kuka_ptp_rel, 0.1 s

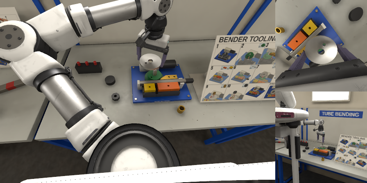R joints -49 110 77 115 66 93 -41, 645 -92 157, 0 1 -100, 47 88 1, 100. Torso joints 534. Base. Head -4 56. Camera 241 -5 513, 56 -4 -83, -7 -100 0

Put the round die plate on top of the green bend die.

PTP_REL {A1 1.07, A2 0.03, A3 0.84, A4 0.18, A5 0.51, A6 -0.64, A7 -4.38}
GRIP(85.6)
